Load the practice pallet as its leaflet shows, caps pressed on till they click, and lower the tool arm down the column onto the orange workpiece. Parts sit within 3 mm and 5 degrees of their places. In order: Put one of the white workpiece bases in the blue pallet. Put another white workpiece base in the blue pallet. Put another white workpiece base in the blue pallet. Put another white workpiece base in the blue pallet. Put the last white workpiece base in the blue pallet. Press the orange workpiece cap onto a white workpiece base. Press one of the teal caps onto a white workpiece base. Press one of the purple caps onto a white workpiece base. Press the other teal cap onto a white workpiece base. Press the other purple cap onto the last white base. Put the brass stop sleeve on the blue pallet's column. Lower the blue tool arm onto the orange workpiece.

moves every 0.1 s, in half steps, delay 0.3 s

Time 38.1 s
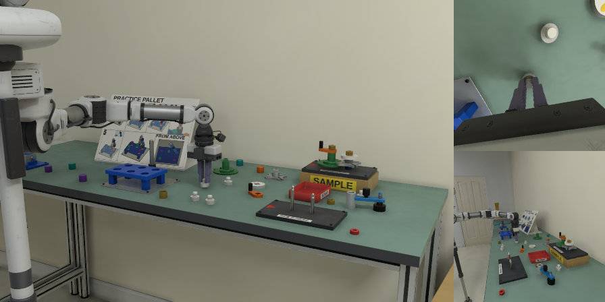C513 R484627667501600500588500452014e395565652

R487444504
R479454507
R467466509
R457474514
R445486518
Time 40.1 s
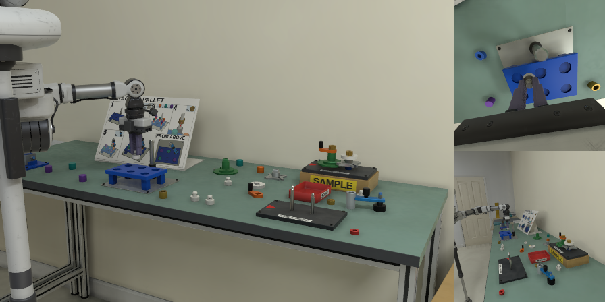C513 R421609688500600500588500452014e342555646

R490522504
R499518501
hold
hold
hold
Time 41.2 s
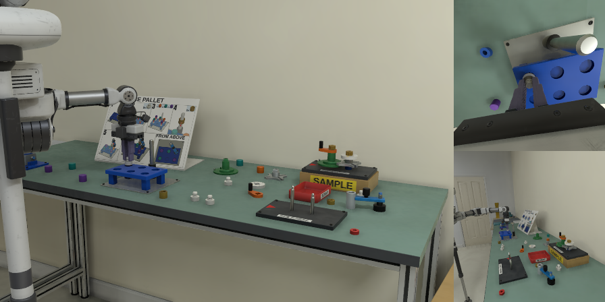C513 R415615690500600500588500452014e337559644

R500508500
R500506500
R501504501
R501504501
hold
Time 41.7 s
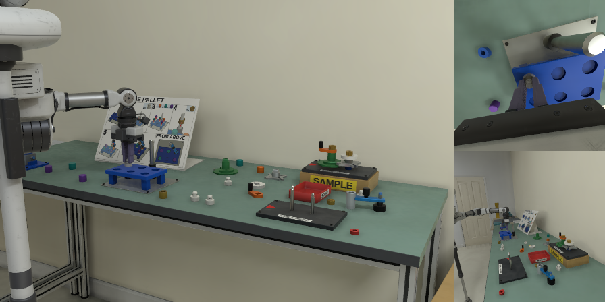C513 R415617690500600500588500452014e337560644

hold
R500502500500500500522
hold
hold
hold
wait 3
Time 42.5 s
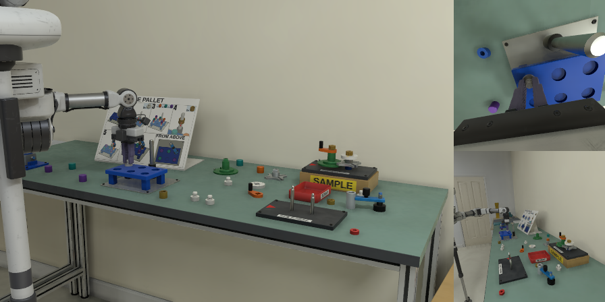C513 R415617690500600500588500452016e337560645

hold
R500492500
R500484500
R500474500
R503468497
R511470489
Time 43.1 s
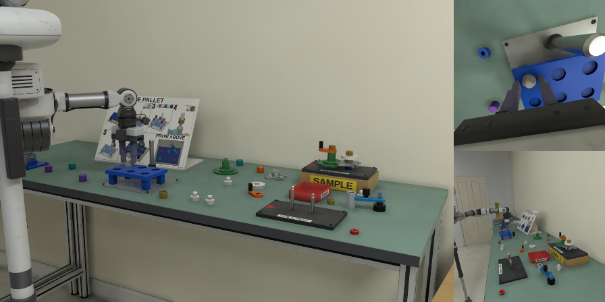C513 R415617690500600500588500452036e337560645

R523478480
R534488469
R547496460
R559500448
R567500440
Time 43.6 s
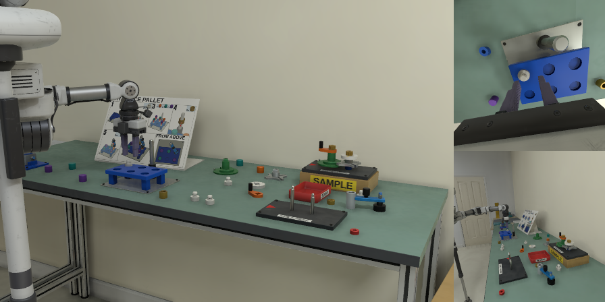C513 R418610687500600500588500452036e338557645

R572500436
R573500434
R573500434
R573500434
R573500434
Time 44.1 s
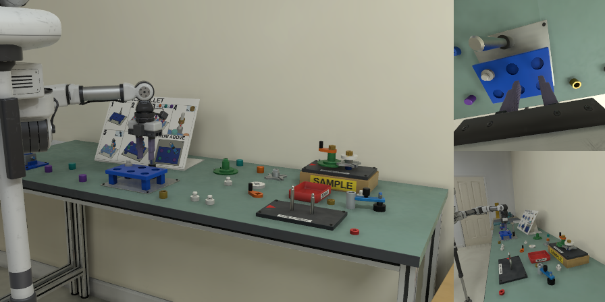C513 R435610672499600500588501452036e347555648

R573500434
R573500434
R573500434
R570502437
R566504444
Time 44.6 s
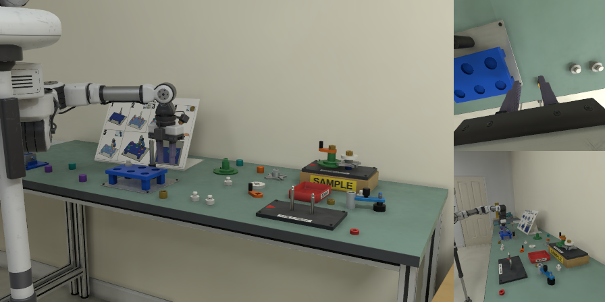C513 R455610654499600500588501452036e363554652

R556510454
R546518461
R536530468
R529538472
R520546480
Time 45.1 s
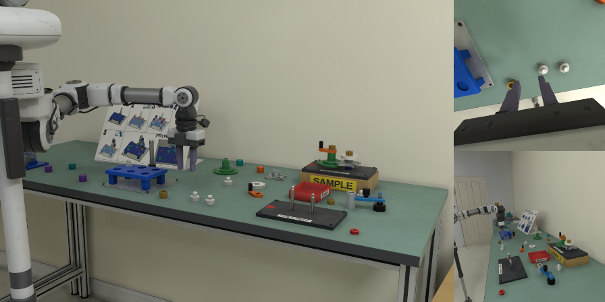C513 R472611639499600500588501452036e382553653

R514550489
R506550494
R503546497
R500536500
R500522500
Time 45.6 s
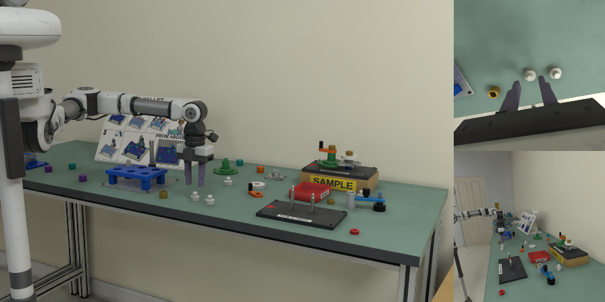C513 R478623633499600500588501452036e390558653

R500510500
hold
hold
R500500500500500500494
hold
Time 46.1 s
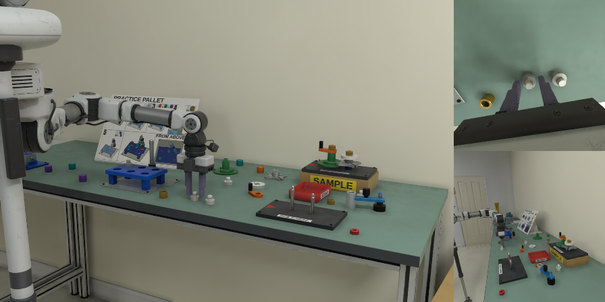C513 R478630633500600500588500452036e391562653

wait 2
R500498500500500500494
hold
R500500500500500500494
hold
R500500500500500500494
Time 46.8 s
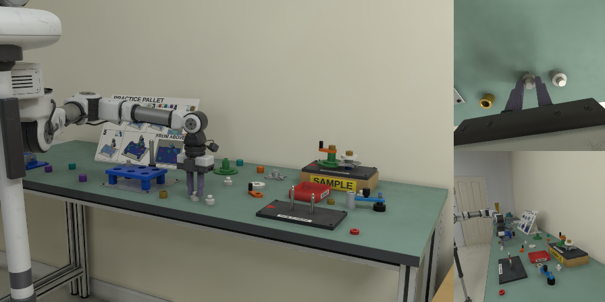C513 R478630633500600500588500452024e391562653

hold
R500500500500500500495
hold
hold
hold
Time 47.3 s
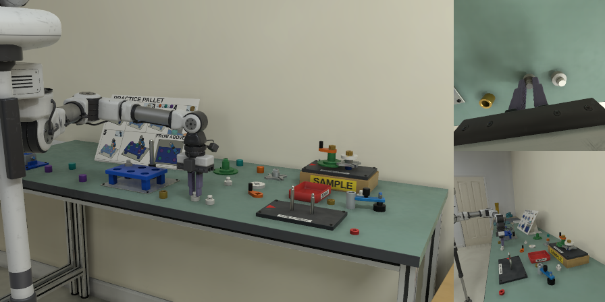C513 R478629633500600500588500452014e391562653

R499494501
R499486501
R500474500
R499462499
R497450500
R493444504e489480500
R486448508
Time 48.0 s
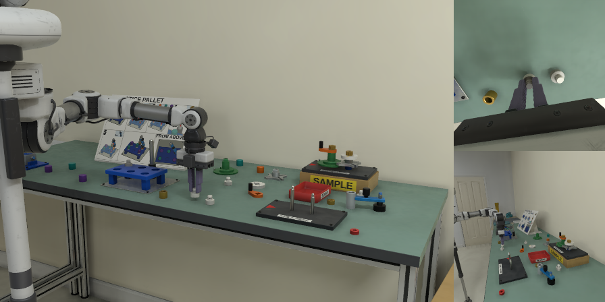C513 R478626633500600500588500452014e390560653

R480454514
R473464518
R463476525
R453486529
R443494536
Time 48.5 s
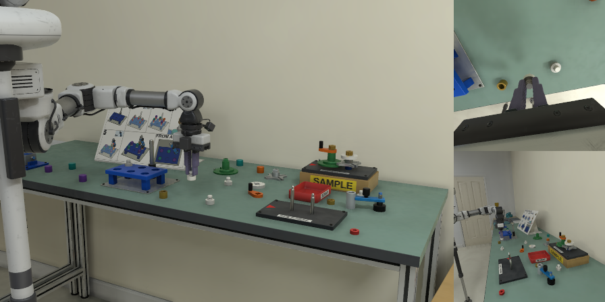C513 R475613635500600500588500452014e387555653

R432498542
R424498546
R423498547
R423498550
R423498550
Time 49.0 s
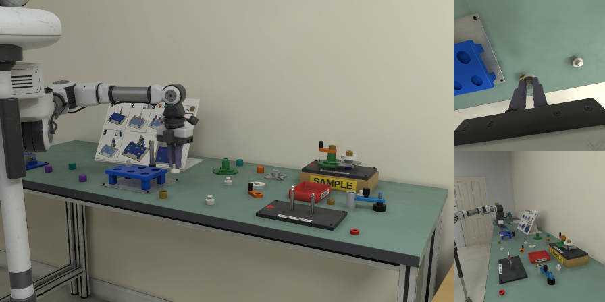C513 R459609645500600500588500452014e371553653

R422498551
R420500550
R419500548
R419500548
R420500550
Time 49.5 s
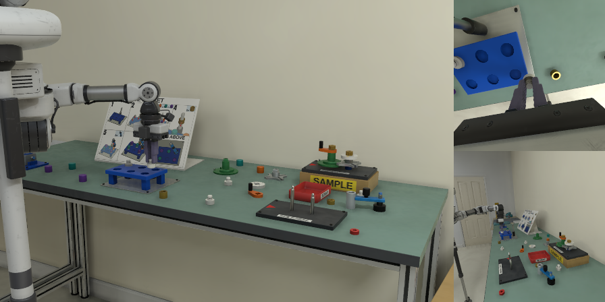C513 R438609659500600500588500452014e350554649

R424500549
R432500542
R444504535
R456510529
R469518519
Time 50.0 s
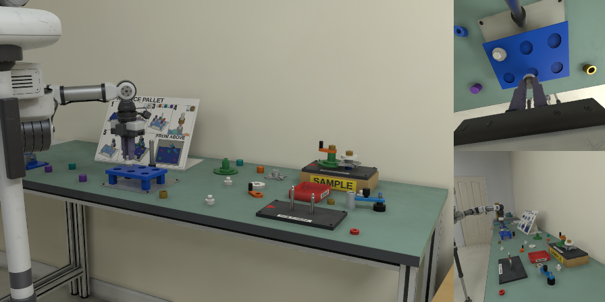C513 R417609672500600500588500452014e333555642

R481522510
R490522504
R496516501
R500508500
hold
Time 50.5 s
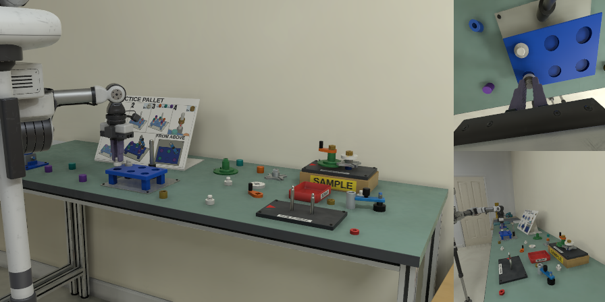C513 R408613677500600500588500452014e327558638

hold
R500500500
hold
R500502500
R499506501
R499508501
R500508500
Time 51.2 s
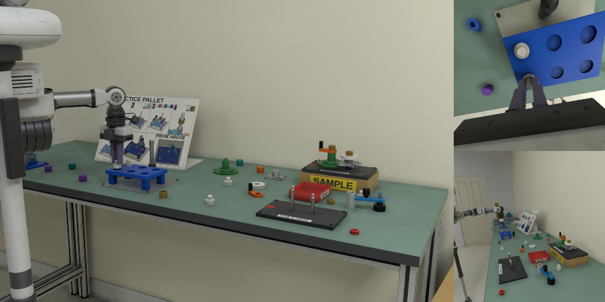C513 R408614677500600500588500452014e326559638

R500506500
R500506500
R499506499
R499506499
R500504500
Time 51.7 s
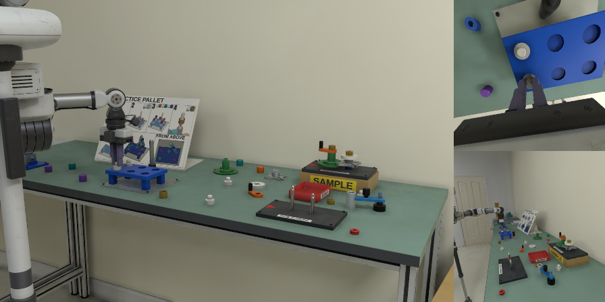C513 R407616677500600500588500452014e326560638

R500504500
hold
hold
R500502500500500500522
hold
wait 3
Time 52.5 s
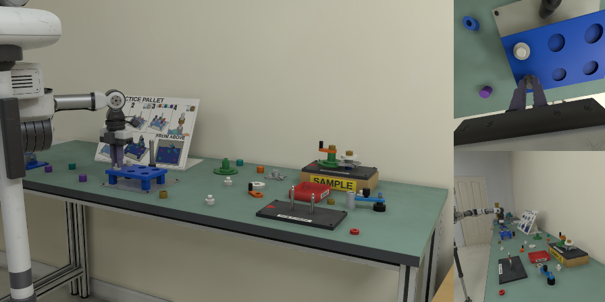C513 R407617677500600500588500452014e326560638

hold
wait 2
R500492500
R500484500
R500476500
R504470499
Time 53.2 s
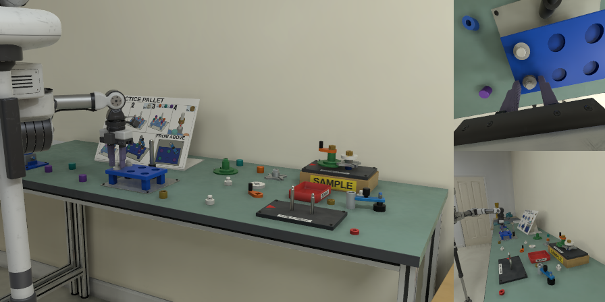C513 R407617677500600500588500452036e326560638

R513472493
R524478485
R539488474
R551494467
R568498458
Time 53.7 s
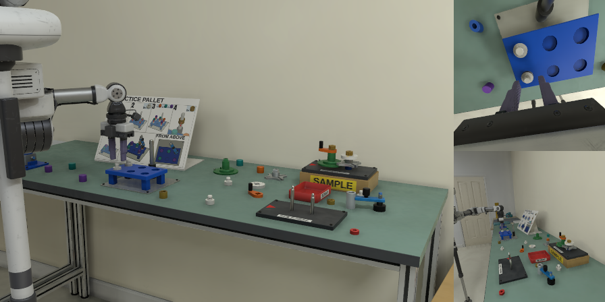C513 R409611676500600500588500452036e327557638

R578498451
R584500446
R586502445
R584502446
R583502447e575502525
